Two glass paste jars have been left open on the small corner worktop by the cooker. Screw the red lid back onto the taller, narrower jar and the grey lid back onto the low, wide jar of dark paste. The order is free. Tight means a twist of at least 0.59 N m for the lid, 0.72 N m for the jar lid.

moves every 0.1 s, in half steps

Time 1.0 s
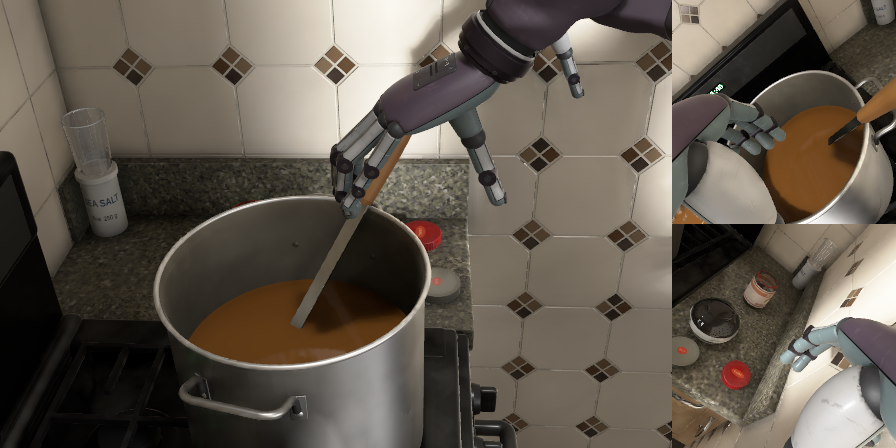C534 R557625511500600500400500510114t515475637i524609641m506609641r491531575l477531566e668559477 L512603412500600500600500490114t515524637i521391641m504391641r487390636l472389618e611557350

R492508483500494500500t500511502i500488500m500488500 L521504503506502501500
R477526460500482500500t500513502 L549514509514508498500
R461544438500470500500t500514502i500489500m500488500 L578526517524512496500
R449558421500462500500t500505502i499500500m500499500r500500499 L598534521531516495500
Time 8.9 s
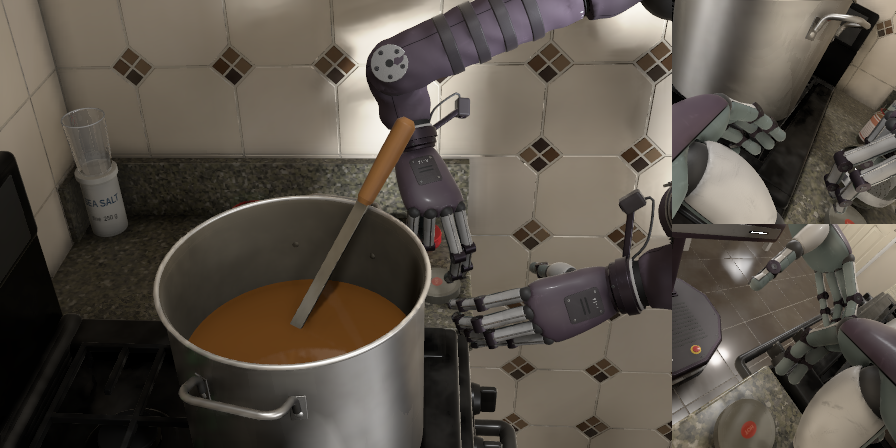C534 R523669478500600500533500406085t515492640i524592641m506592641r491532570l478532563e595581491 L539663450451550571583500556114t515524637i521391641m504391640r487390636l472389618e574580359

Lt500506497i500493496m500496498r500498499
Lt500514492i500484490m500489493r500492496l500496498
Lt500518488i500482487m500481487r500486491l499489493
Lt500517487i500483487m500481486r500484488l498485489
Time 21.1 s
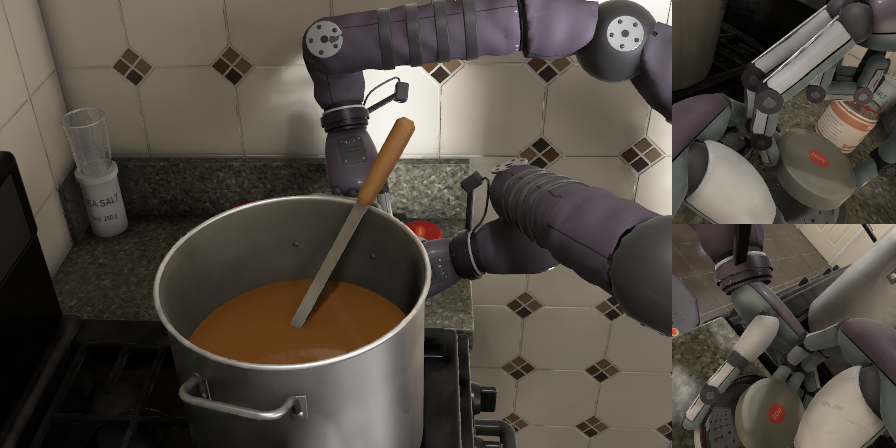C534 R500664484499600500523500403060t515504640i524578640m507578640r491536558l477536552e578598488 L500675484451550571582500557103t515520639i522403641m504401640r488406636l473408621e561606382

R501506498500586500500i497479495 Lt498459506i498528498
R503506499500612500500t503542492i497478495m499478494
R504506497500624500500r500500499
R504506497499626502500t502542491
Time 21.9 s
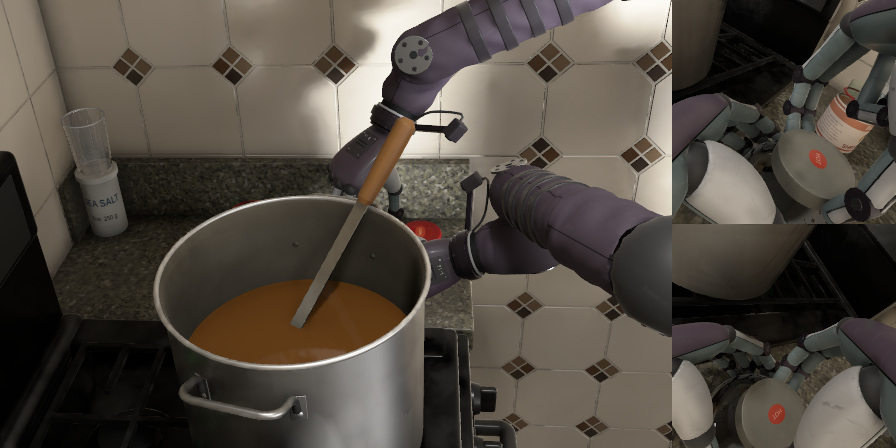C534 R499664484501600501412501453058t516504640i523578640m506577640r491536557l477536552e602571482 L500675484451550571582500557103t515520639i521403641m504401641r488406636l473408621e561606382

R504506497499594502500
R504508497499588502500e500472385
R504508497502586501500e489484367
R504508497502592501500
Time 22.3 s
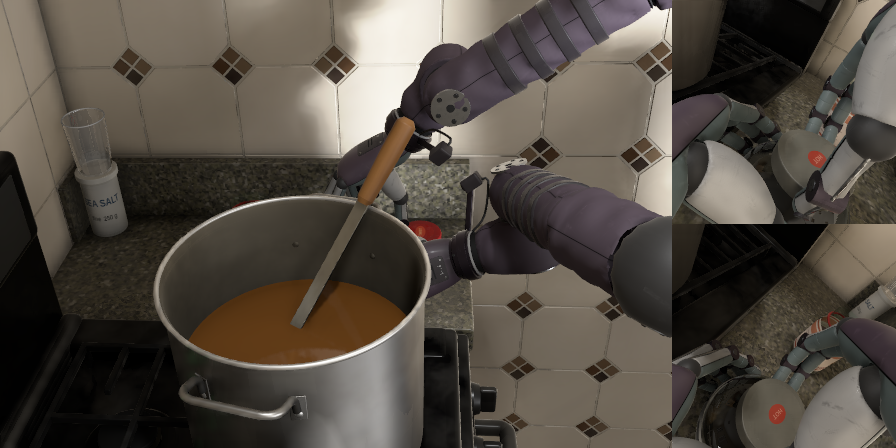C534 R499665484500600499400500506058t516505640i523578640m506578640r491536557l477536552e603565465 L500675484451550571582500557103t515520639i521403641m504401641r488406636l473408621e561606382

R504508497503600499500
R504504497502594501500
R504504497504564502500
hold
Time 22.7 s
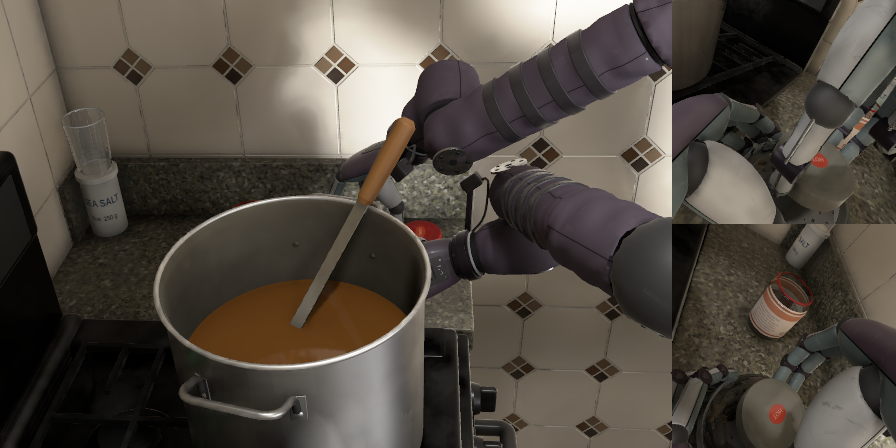C534 R499664484500600499416500554058t515505640i523578640m506578641r491536557l477536552e598570436 L500675484451550572582500557103t515520639i521403641m504401641r488406636l473408621e561606382

R503504499
hold
hold
Rt501526496i499486497m500486496 Lt498460506m502517499
R503502499500498500500t500504500i500498500m500497500
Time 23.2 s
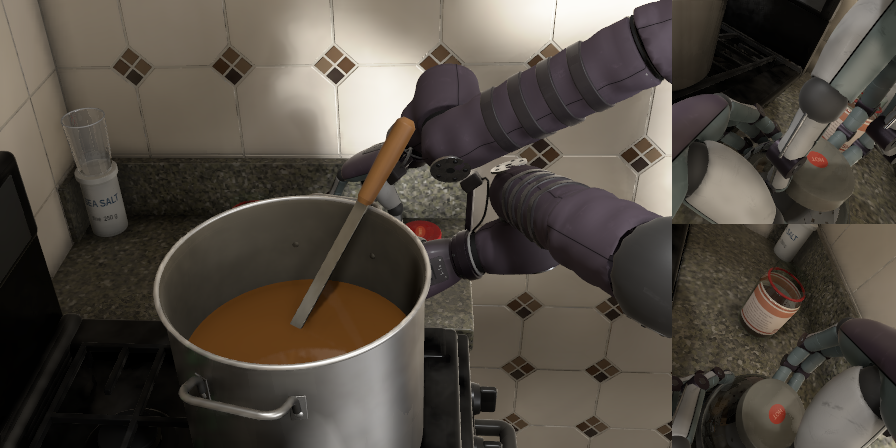C534 R499664484500600500418500558058t515505640i523578641m506578641r491536557l477536552e597571433 L500675484451550571582500557103t515520639i521403641m504401641r488406636l473408621e561606382

R503502499500496500500t500498500i500502500m500502500
R503502499500490500500t500496500i500504500m500503500
R504504497502476501500t500493500i500507500m500507500r500499502l500499501 L503498499499500502500
R504502497500456500500t500490499i500511500m500511500r500498506l500498505
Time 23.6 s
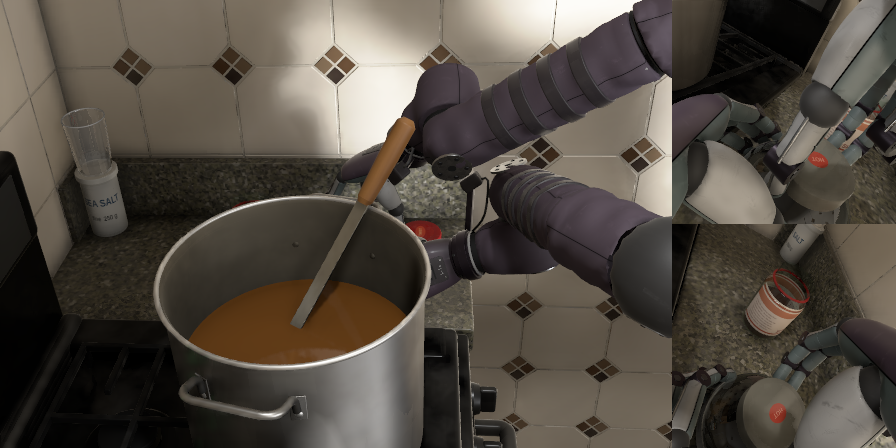C534 R500665484500600500416500555065t515501640i524581641m506581641r491536557l477536552e598570436 L499675484451550571582500557103t515520639i522403641m505401641r488406636l473408621e561606382

R503502499500436500500t500494500i500506500m500507500r500496508l501497507
R503498499500420500500r500497508l501497507
R504496502500414500500t497498500r500498506l501498505e526490667
R505492504501414503500t495497499r500500504e518506650
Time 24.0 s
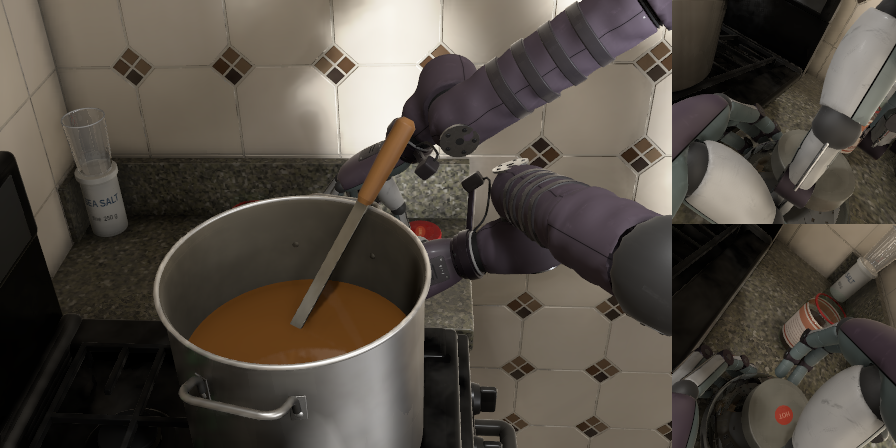C534 R499666484501600500402501520076t519498641i524589641m506589641r491532566l478532560e602565460 L500675484450550571582500557103t515520639i522403641m505401641r488406636l473408621e561605382

R504490502499414502500t495495498r500500503l500500502e511520629 L499500497
R503492499499414502500t496495498e500532615
R503492499496408503500e488542602
R501494498496402503500t500499500e475554592
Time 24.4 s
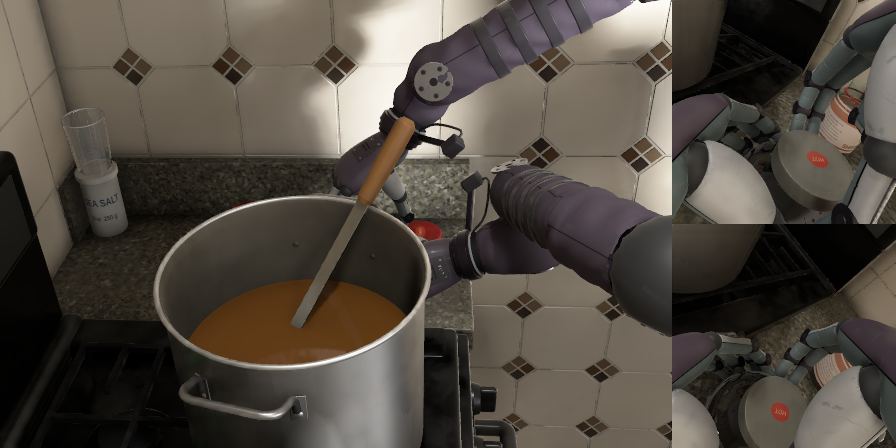C534 R500666484501600502405501469080t513494639i524589641m506589641r491532570l478532563e603570480 L500675484451550571582500557103t515520639i521403641m505401641r488406636l473408621e561606382

R501494498497392501500t502501501
R501496498497386501500t502502501 Lt498461506m501517499
R501496498497380501500
R503498499496378498500
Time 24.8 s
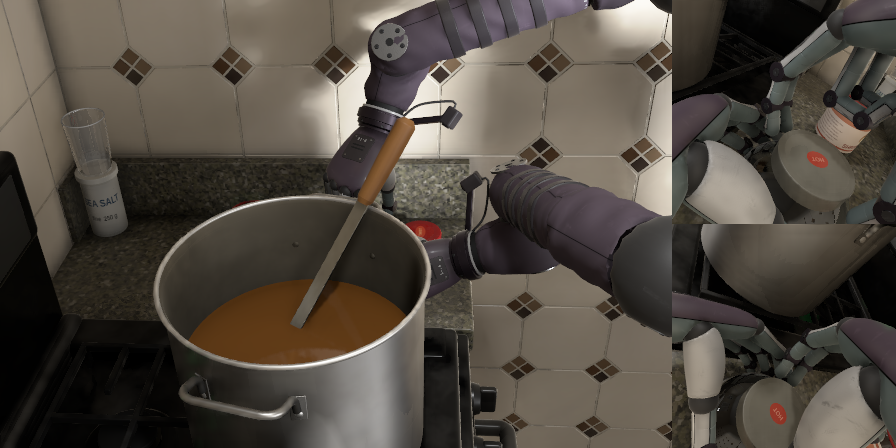C534 R499665484499600502450501414079t515495640i524589641m506589641r491532570l478532563e595581491 L500675484451550571582500557103t515520639i521403641m504401641r488406636l473408621e561606381

R503498499498378499500
R503500499499380497500
R504500500499408497500m501499500
R505502498499446497500
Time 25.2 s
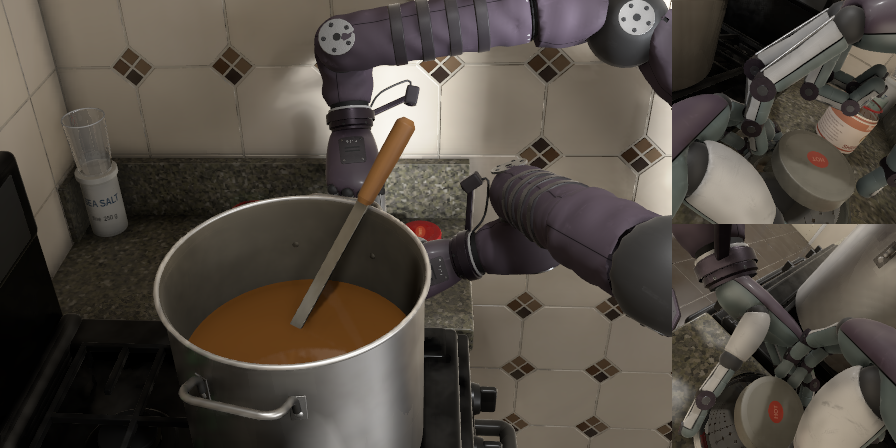C534 R499665484499600500515500401078t515495640i524589641m505587641r491532570l478532563e580597490 L499675484450550571582500557103t516520639i521403641m504401641r488406636l473408621e561606382

hold
Rm500502499
R504498497501498498500m500501500 L503498499
R502498496
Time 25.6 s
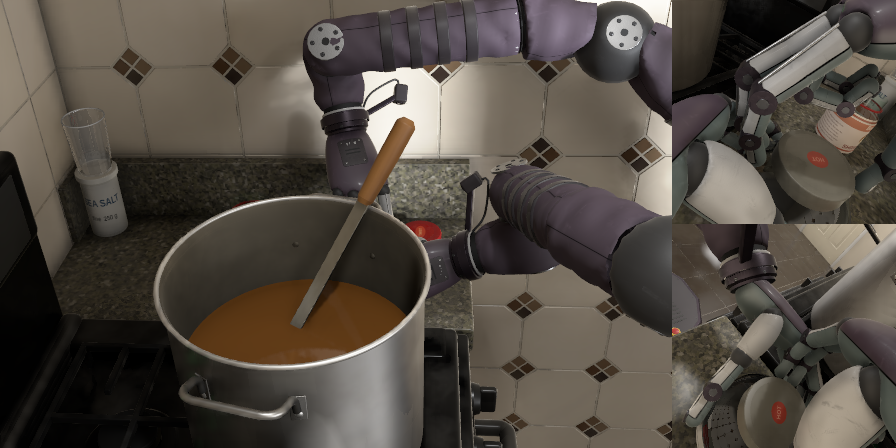C534 R500665484499600500525500403078t515495640i524589641m507588640r491532570l478532563e578600489 L499675484451550571582500557103t516520639i521403641m504401641r488406636l473408621e561605382

hold
hold
R504498497500502500500t500505500i500495500m500495500
R504498497500504500500 Lt497462506
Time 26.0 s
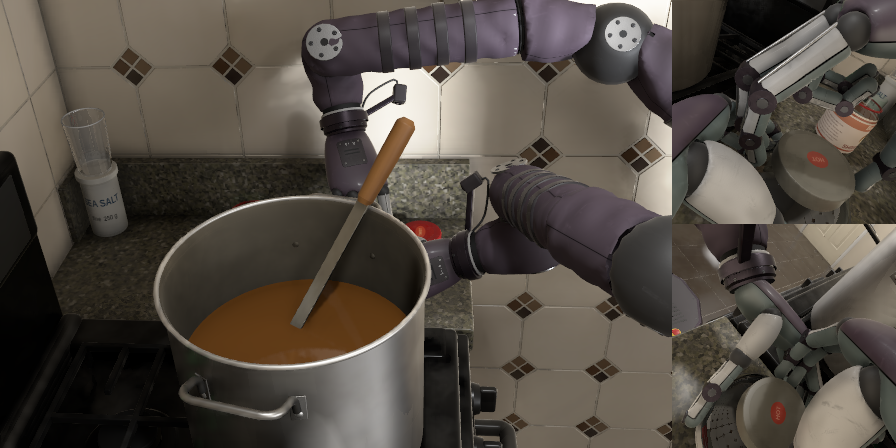C534 R500665484500600500525500403073t515498640i524586641m507586641r491532570l478532563e578600489 L499675484451550571582500557103t516520639i521403641m504401641r488406636l473408621e561605382

Ri500495500m500495500
R501498498500504500500t500504500i500495500m500495500
R501498498500506500500t500504500i500495500m500495500
R501500498502510501500i500495500m500495500
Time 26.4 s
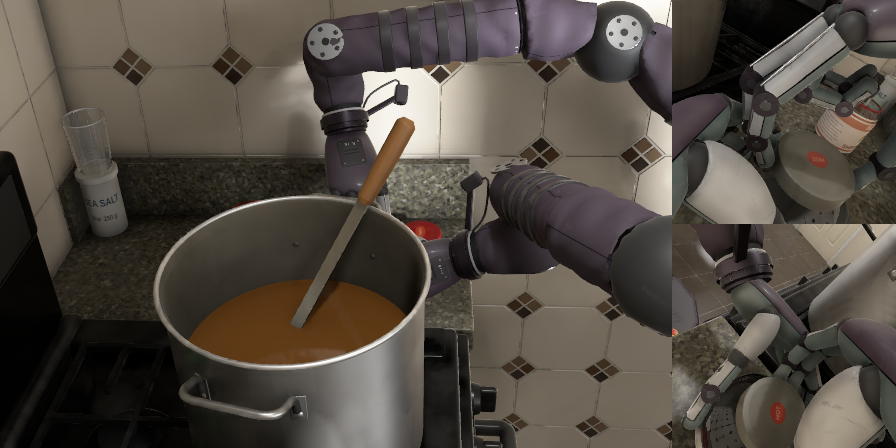C534 R499665484500600500522500402063t515502640i524580641m507580641r491532570l478532563e578600490 L499675484451550571582500557103t515520639i521403641m504401641r488406636l473408621e561605382

R503500499502524501500t500501500i500495500m500494500
R504500497500542500500t500506500i500497499m500496498
R503498499500570500500t502522499i499490498m499490497r500501497l500501497
R503498499500590500500t503538494i498483496m499483494r500500496l500500497
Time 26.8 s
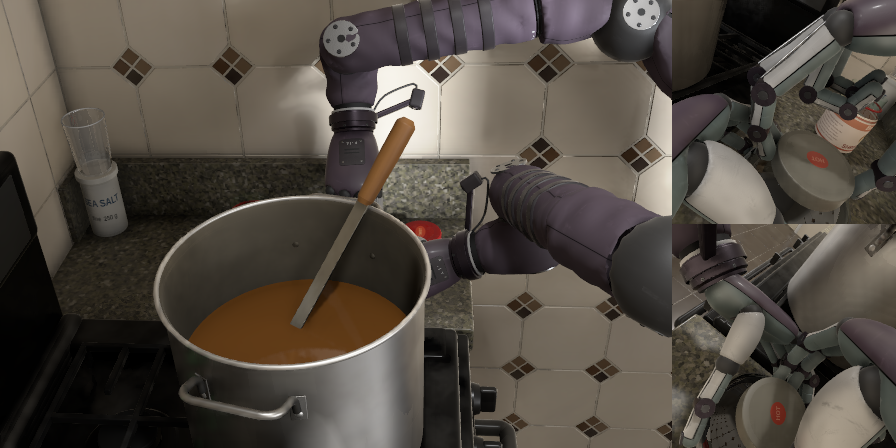C534 R499665484500600500493501400059t514504640i524578640m506578640r491533569l478532561e583594492 L499675484451550571582500557103t515520639i521403641m504401641r488406636l473408621e561605381

R503498499499604502500t504541493i498481496m499481494r500500496l500500497
R504498497499608502500t504542492i498478495m499478494r500501496l500500497
R504498497499610502500r500501496l500501497
R504498497499610502500l500501497
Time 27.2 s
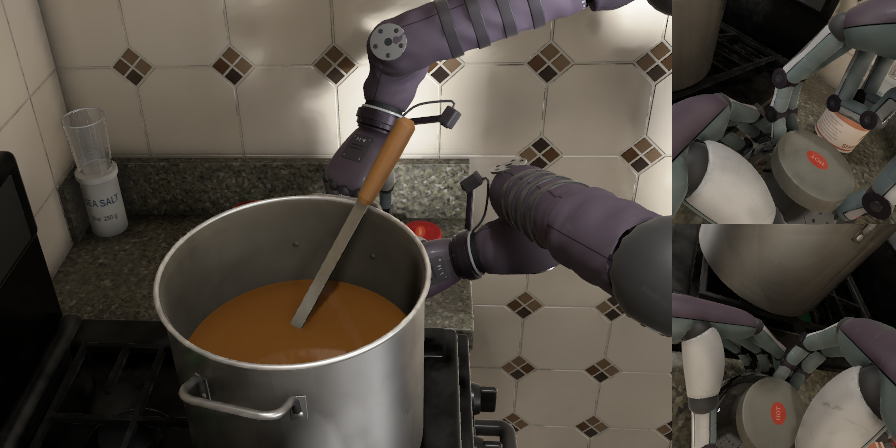C534 R499665484500600500435500424058t513504640i524577640m506577640r491533563l478533557e596580491 L500675484451550571582500557103t515520639i521403641m504401641r488406636l473408621e561605381

R504498497501608503500t505542491m500479494r500501497l500501497
R504498497502604501500
R504500497502596501500t507542491r500501497l500501497
R502500496500590500500
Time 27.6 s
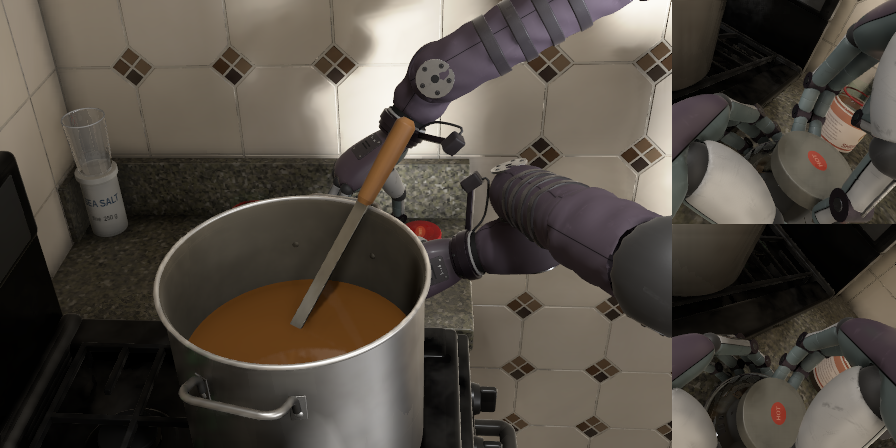C534 R500665484500600500403500475058t512505640i525578640m507578640r491535560l478534554e604569481 L500675484451550572582500557103t515520639i521403641m504401641r488406636l473408621e561605381

R502500496500586500500t508542491r500501497l499501498e496470381 Lt497463506i497528498r502506501
R502500496503584499500e486480363
R503500495503586499500
R503500495503596499500i497478495r500501499l500501499 Lr501505500
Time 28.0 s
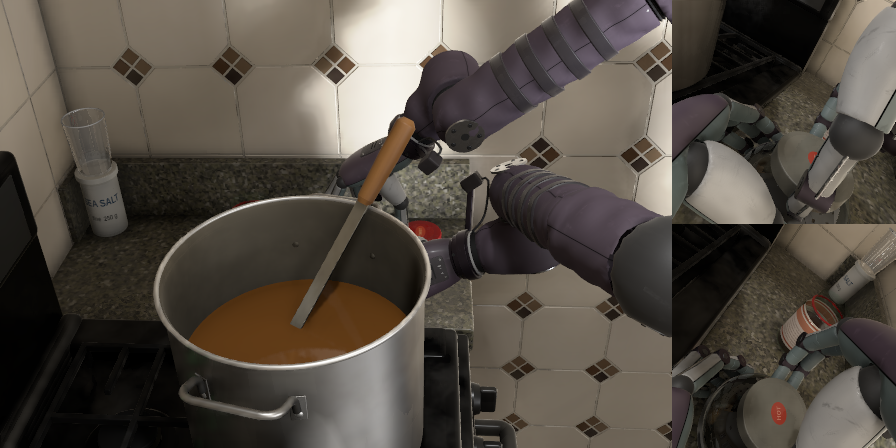C534 R500665484499600498403500525058t510505640i525577641m508579640r491535558l477534553e603565460 L500675484451550572583500556103t515520639i521403641m504401641r488406637l473408621e561605381

R502498496503594499500
R501498498500484500500t514541491m498477494 L501498498500500500500
Rt519541491
Lt499463506
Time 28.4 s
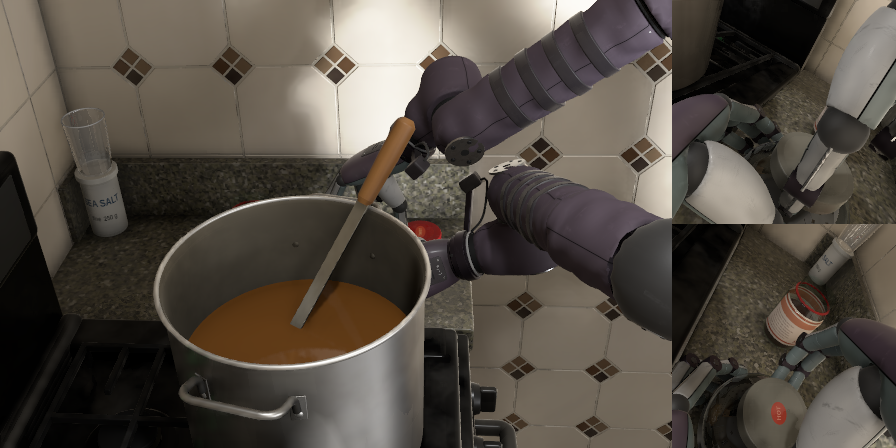C534 R500665484499600498407500535058t511505640i525577641m506579640r491536557l477535552e601566451 L499675484452550572583499555103t514520639i521403641m504401641r488406637l473408621e560605381

R503498499
L503498499
R501500494501500498500
R501504494501510498500 Lt500463506
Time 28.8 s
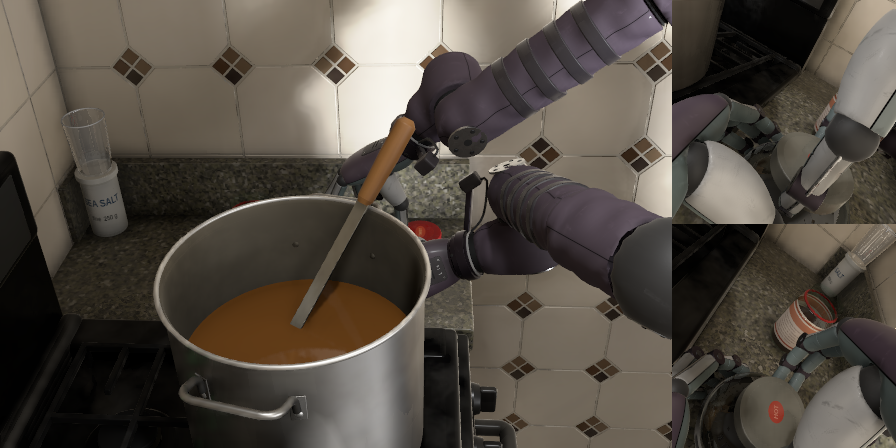C534 R500665485499600498403499525058t517505640i524578641m506577640r491536557l477535552e603565457 L499675484452550572583499556103t514520639i521403641m504401641r488406637l473408621e561605381

R502506492501518498500t506542491i497477494m500480495
R502508492500524500500
R501508494501528498500
R500508496501528498500 Lt501463507m500516499r500505500
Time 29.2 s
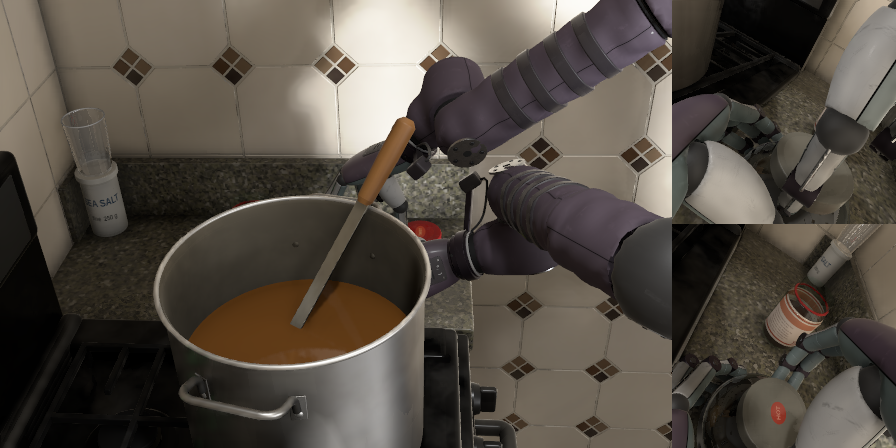C534 R500665484498600498407499537058t511505640i525577641m507578640r491536557l477535552e601566450 L499675484452550572583499555103t514520639i521403641m504401641r488406637l473408621e560605381

R502510496501528498500
R502510496501530498500t515542491i496478494m498478494
R503508499501530498500 L503500499t502463507
R503508499501526498500t520542491
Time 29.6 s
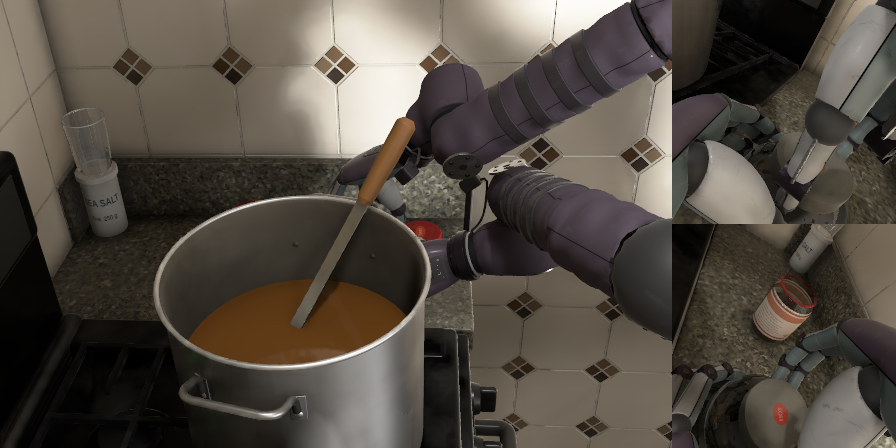C534 R499665484498600499413499550057t507506640i525577641m507579640r491536557l477535552e599568441 L499675484453550573584499555104t514521639i521403641m504401641r488406637l473408621e560605380

R503510499501520498500
R502498501500500500500t522542490 L502498501500500500500
hold
Lt503463506m501517498r501505500
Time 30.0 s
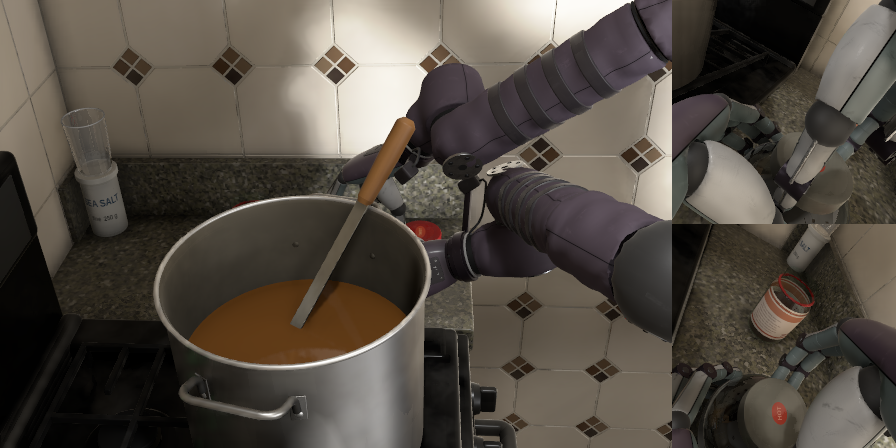C534 R499665484498600499413499549058t510505640i525577641m507579641r491536557l477535552e599568440 L499675484455550574585499553103t513520639i521403641m504401641r488405637l473408621e560605380

hold
Rt520542490
L503498499500500500500
hold
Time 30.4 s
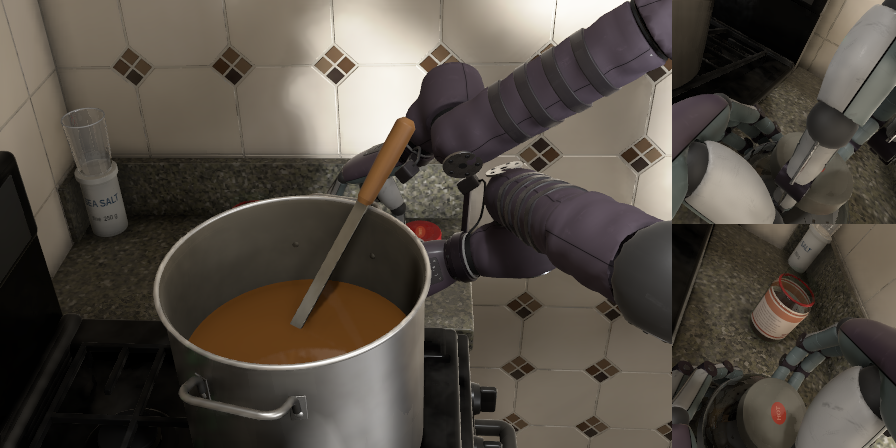C534 R500665485498600499413499549058t512505640i525577641m507578641r491536557l477535552e600568441 L499675484456550574586499552103t514520639i521403641m504401641r488406637l473408621e560605379

Lt505463506
hold
Ri495477494
Rt510522498i497488498m499489498 Lt502482505i499514500m500508500r500502500
R500498496500502500500t501500500i501500500m500499500 Lt499500500i499500500m500500501r500499500
Rt500498500i501502500m500502500 Lt500502499i500498500m500498500r500498500l500498500
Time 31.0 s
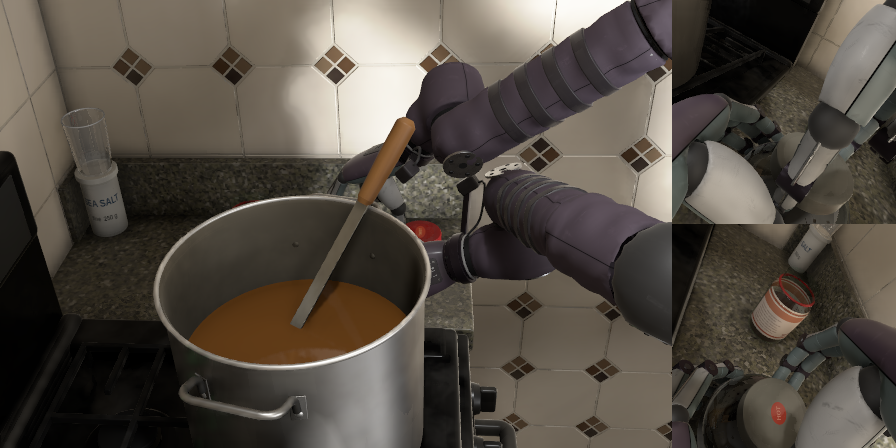C534 R500665484498600499413499549059t511504640i524578641m506579641r491536557l477535552e600568441 L499675484457550575586499550105t514521638i521403641m504401641r488405637l473408621e560605378

R500498496500500500500t501496500i501504500m500504500 Lt500504498i500496500m500496500r500496500l500495500
Rt503491499i499510499m500510499r500499503l500499503 Lt500508496i500483497m500483496r500486498l500488500
R502496496502498501500t504488499i499512499m500513499r500497507l500498505 Lt499515492i500478494m500481494r500478495l499479494
R500480500502496501500t503492500i499508500m500508500r500496508l500498505 Lt500509495i500484495m500487495r500484496
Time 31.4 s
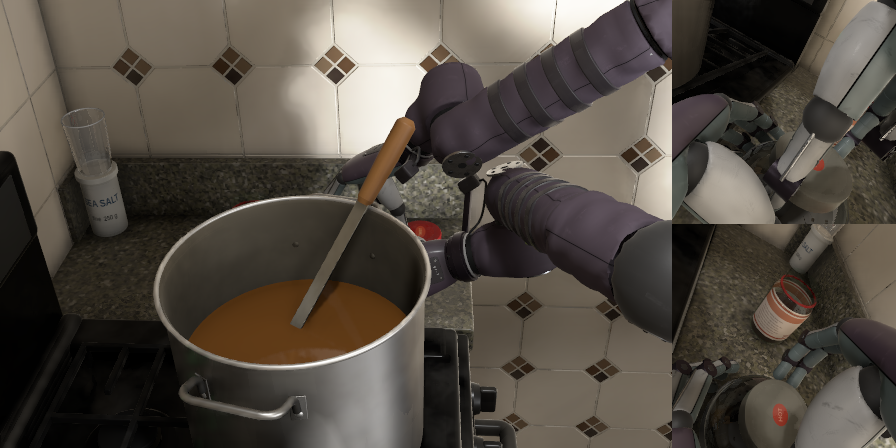C534 R499665484498600498412499548078t513495639i524588641m506588640r491535560l477534554e600568441 L500675484456550574585499552114t513530634i521387639m504385638r488391635l472394620e560605379

R497450501t501498500m500502500r500497508l500499506 Lt502502499i500495497m500497497r500491496l499487493
R477426507496498503500r500499506l500499505 L510494487500496500500i500502500m500501500
R447418519489498504500t500502500l500499505 L524486467499494502500
R417430532484496506500 L542476447501496503500r500499500
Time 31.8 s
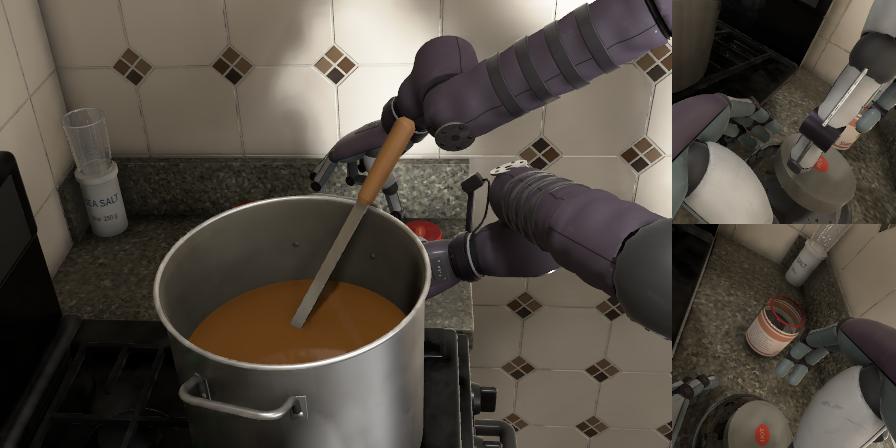C534 R497657485497600498412498547083t515492639i524591641m506591640r491532568l477533560e601566446 L500675483454550574585499553114t515532633i521382636m504382636r488382631l471381613e561604378

R396444544479496508500r500500501 L560470433502500501500
R388458547475496511500 L575466429505504503500t500501500
R388466547472496513500 L585464431508508506500
R393478540476496513500 L588468435512512508500e521454437
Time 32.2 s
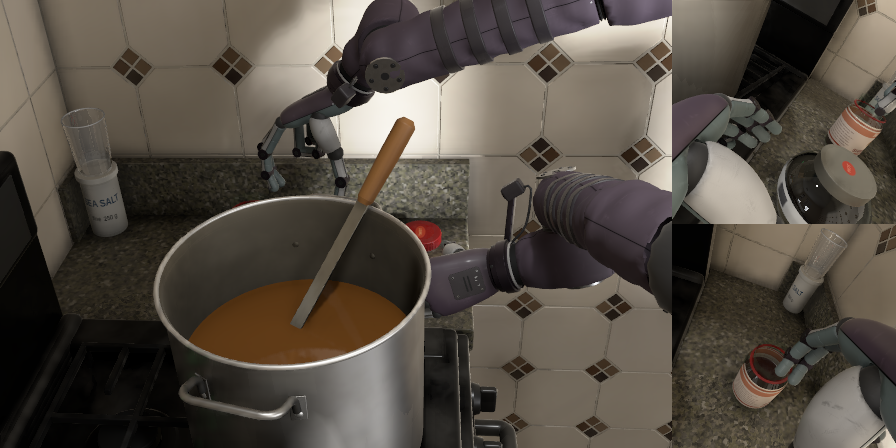C534 R479648491493599485411501545082t515493640i524591641m506591640r491532570l477532562e590574462 L510670472454548574585499553114t515532633i521383636m504382636r488382631l471381613e564594369

R402492531 L585474436514514509500
R416504520 L577486439514514509500
R431512510 L566494443512514508500
R452512504499500502500 L557502449510512507500
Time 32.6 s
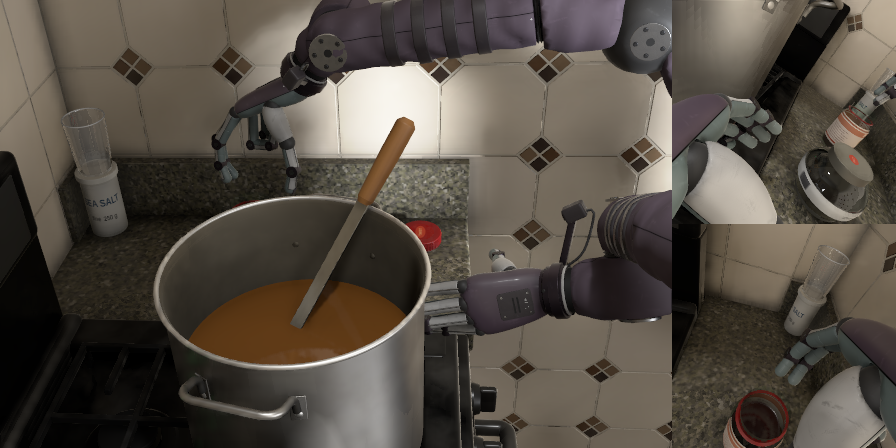C534 R460647496490597477410501543082t515493640i524591641m506591640r491532570l477532562e578589469 L526666461458539582589500546114t515533633i521383636m504382636r488382631l471381613e567588360

L544506457511510505500
L532506469507508503500
hold
L508500493
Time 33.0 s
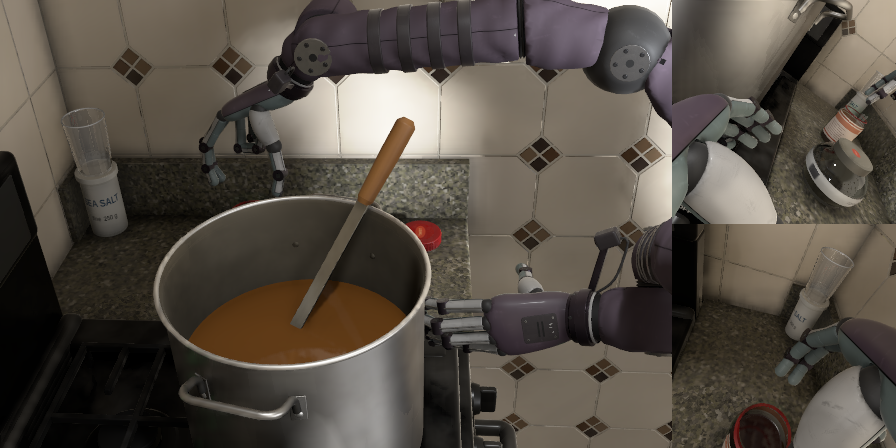C534 R457648497489597477410500543082t515493640i524591641m506591640r491532570l477532562e574594469 L532666455461535585591500541114t515533633i521383636m504382636r488382631l471381613e568587356

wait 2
R503498499
hold
Lt500499500i500501501r500502500
Lt500497501i501504502m501503501r500526502l499510505
Lt500494503i502506503m502505503r501567485l499547510
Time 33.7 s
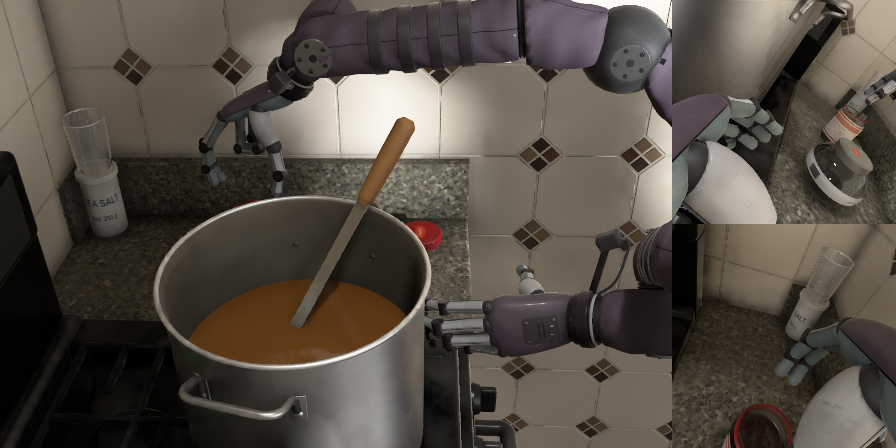C534 R457648497489597477410500543082t515493640i524591641m506591640r491532570l477532562e574594469 L532667455462534586591500541114t515532634i521384637m504383636r488388632l471383614e568587355

Lt500493504i502506504m502507504r503579455l503582485
Li501504502m501506503r504556440l507574449
Lr503521459l506540445
Ll503506467
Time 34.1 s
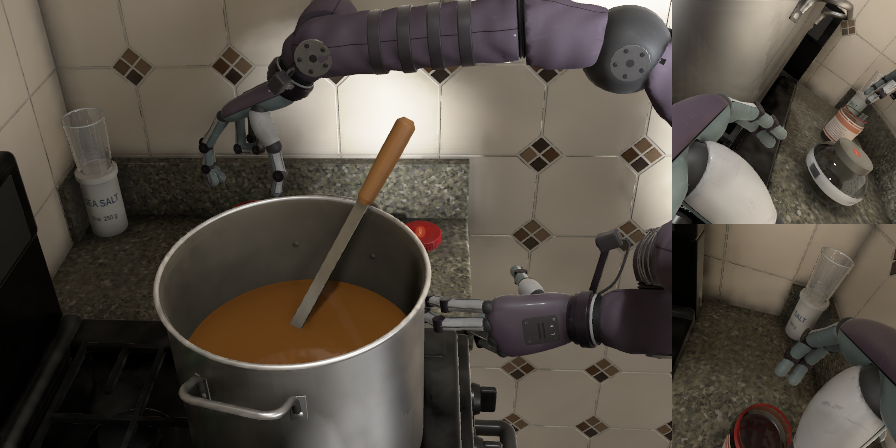C534 R457648497489597477410500543082t515493640i524591641m506591640r491532570l477532562e574594469 L532667455462534586591500541114t515525637i523390640m506390640r491468577l476471575e568587355

Lr500500493l502498489
R503502499 Lt500495502i500506500m500505500l501498494
R505520498 Lt500491502
R505540498 Lt500496501i500506500m500505500r500500499
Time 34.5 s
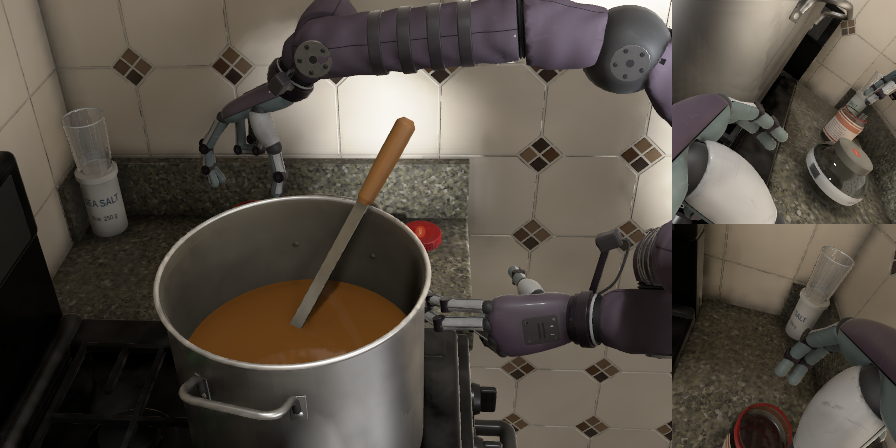C534 R457649497489597477410500543082t515493640i524591641m506591640r491532570l477532562e575594469 L532667455462534586591500541114t515522638i523394640m506393640r491468570l478468563e568587355

R505550498 Lt500495500i500505500m500505500
R504548497 Lt500498500i500502500m500501500
R504532497 Lt500490502i500505501m500504500r500500499l500500499
Lt500500501i501502500r500500501l499500500
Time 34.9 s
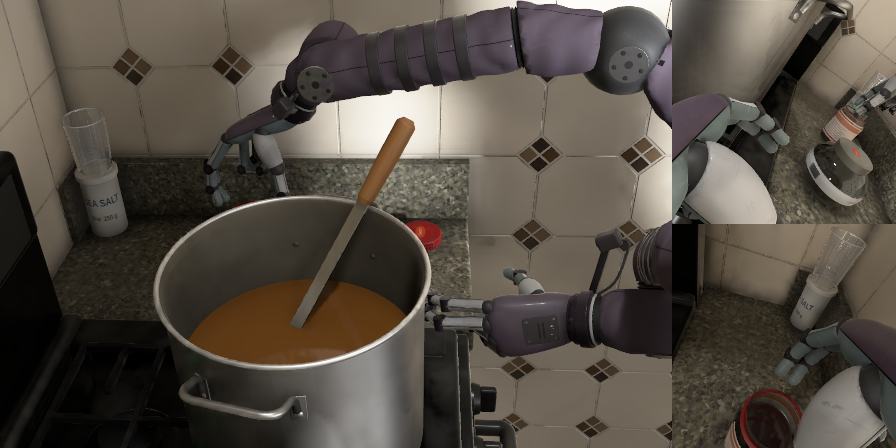C534 R457658497489597477410500543082t515493640i524591641m506591640r491532570l477532562e574594469 L532667455462534586591500541101t515514640i523399640m506398640r491468570l478468562e568587355

Lt500501500r500500501l500500501
R503498499 Li500499500r500500501l500500501
hold
R503498499
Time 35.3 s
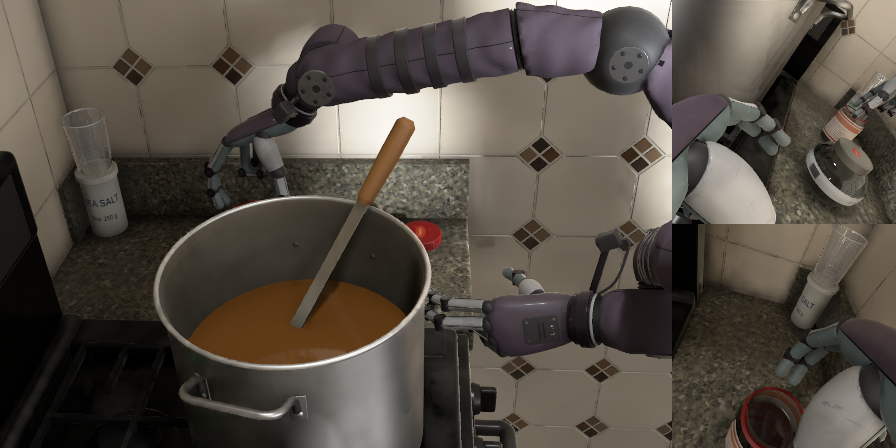C534 R457658497489597477410500543082t515493640i524591641m506591640r491532570l477532562e574594469 L532667455462534586591500541100t515515640i524400641m506400640r491468571l478468563e568587355

Rt500505500i500496499m500495500
hold
Rt500505500i500495500m500495500
Rt500505500i500495500m500495500
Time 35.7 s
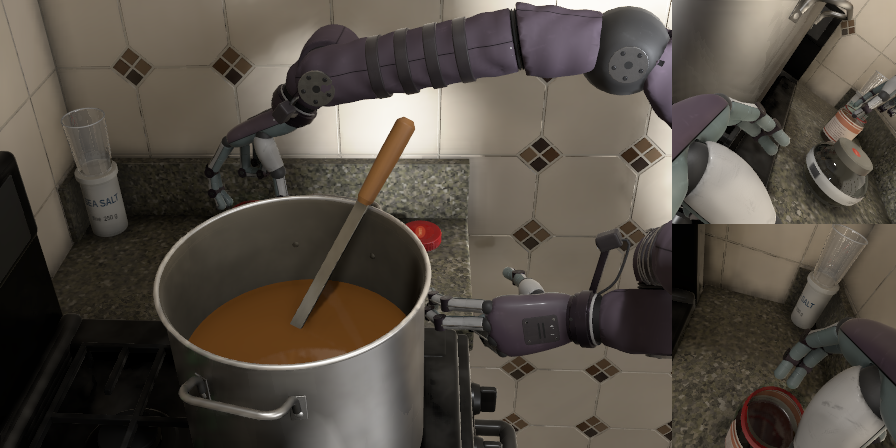C534 R457658497489597477410500543073t515498640i524587640m506586640r491532570l477532562e574594469 L532667455462534586591500541100t515515640i523400641m506400640r491468571l478468563e568587355

Ri500495500m500495500
Rt500504500i500495500m500495500
Rt500503500i500495500m500495500
Rt500503500i500495500m500495500
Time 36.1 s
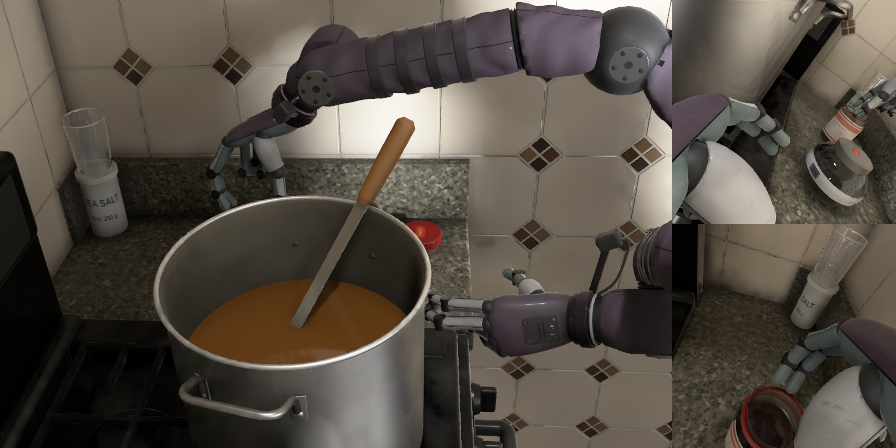C534 R457658497489597477410500543061t515503640i524579640m506579640r491532570l477532562e574594469 L532667455462534586591500541100t515515640i523400641m506400640r491468571l478468563e568587355

Rt500503500i500495500m500495500
Rt500503500i500495500m500501500
Rt500503500i500495500m500501500
Rt500503500i500499500
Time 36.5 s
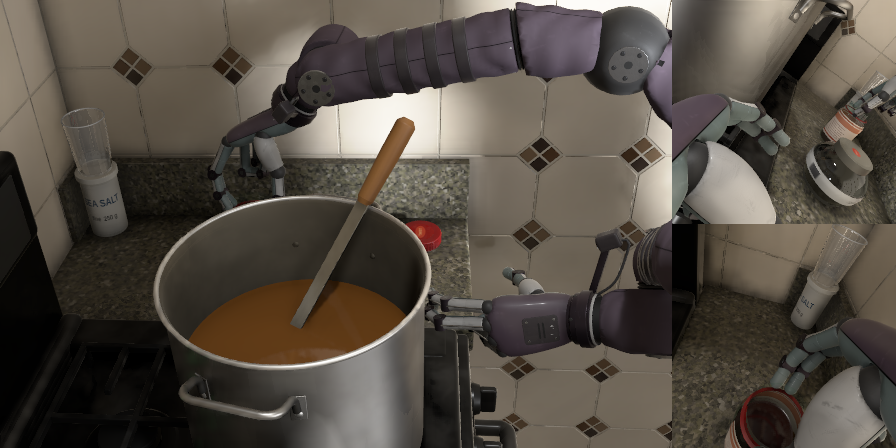C534 R457658497489597477410500543055t515507640i524575641m506579641r491532570l477532562e574594469 L532667455462534586591500541100t515515640i523400641m506400640r491468571l478468563e568587355

Rt500503500i500501500
Rt500504500
hold
Rt500499500m500499500
Rt501513499i499491499m500492498r500500498l500500499
Rt502529495i498484497m500485496r500500496l500500497
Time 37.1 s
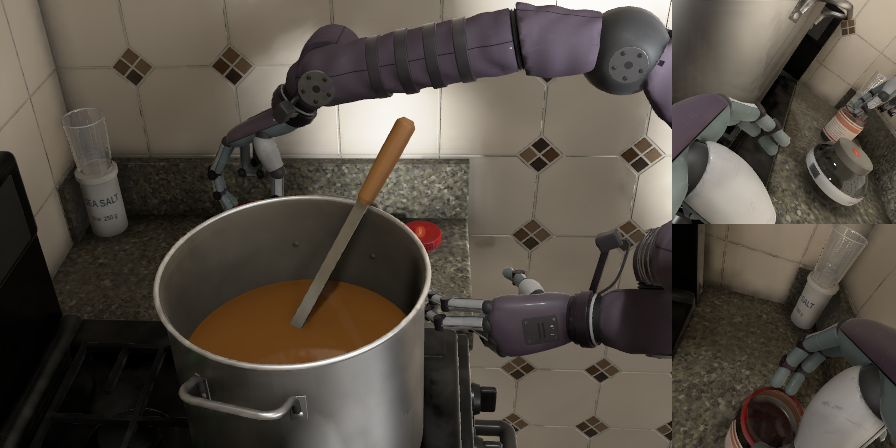C534 R457658497489597477410500543051t515510640i524575641m506577640r491532569l477532562e574594469 L532667455462534586591500541100t515515640i523400641m506400640r491468571l478468563e568587355

Rt503540490i498479494m500480493
Rr500500496l500501497
R511482496i498479494m499480494r500501496l500501497
R523456493t502538490l500501497
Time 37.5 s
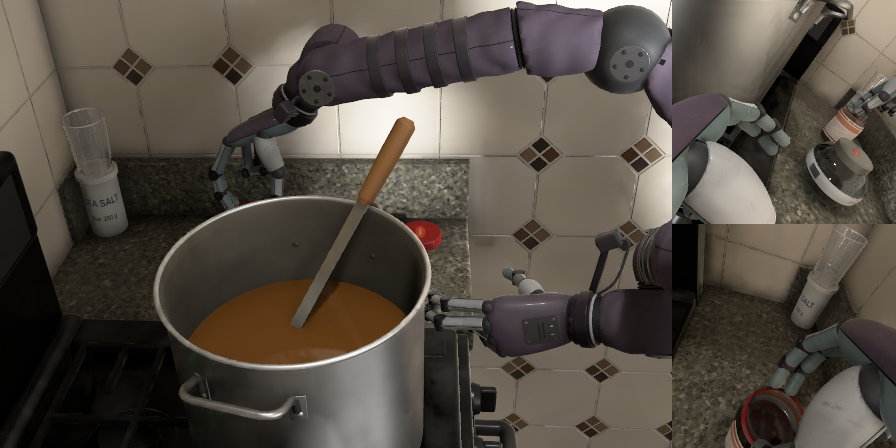C534 R458658497489597477410500543049t515512640i524574640m506577640r491532564l477533558e574594469 L532667455462534586591500541100t515515640i523400641m506400640r491468571l478468563e568587355

R542426486r500501497l500501497
R561406478r500501497l500501497
R577402467
R588408457r500501497l500501497
